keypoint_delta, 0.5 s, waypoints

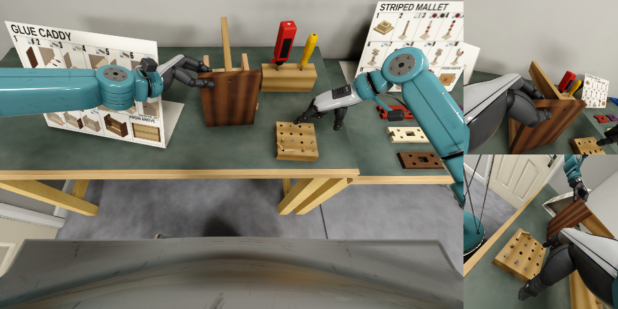R 246 474 351, 0 100 0, -99 0 17, 69, tips 16 -9 124, 15 105 124, 6 44 75. L -57 374 420, 89 45 3, 4 -2 -100, 11, tips 15 -32 124, 21 -57 125, 4 -58 125. Base. Head 0 62. Camera 1366, 0 88 47, 100 0 0

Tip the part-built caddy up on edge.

R500500501482501503517501497t500514501i500487502m500500500 L500501501499501500500501500t500501500i500498500m501499500 B500500500
